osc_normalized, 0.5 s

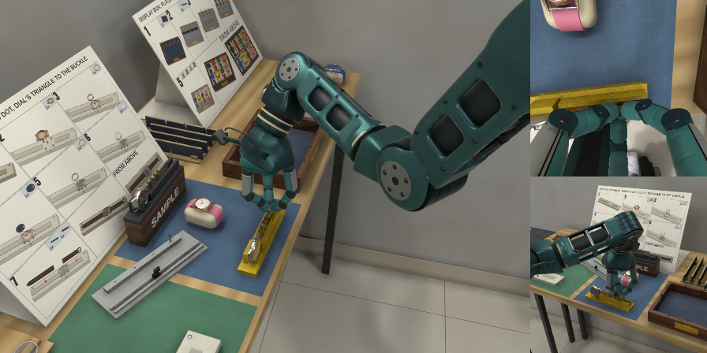R 447 -158 57, -4 -1 -100, -51 -86 3, 6, tips 0 -9 152, 10 6 151, -11 6 152. Base. Camera 166 464 665, 33 -71 -63, -91 -43 0

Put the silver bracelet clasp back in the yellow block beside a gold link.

[-0.001, 0.016, -0.023, 0.000, 0.000, 0.000, 1.00, 0.000, 0.000, 0.000, 0.000, 0.000, 0.000, 0.000, 0.000, 0.000, 0.000, 0.000, 0.000]
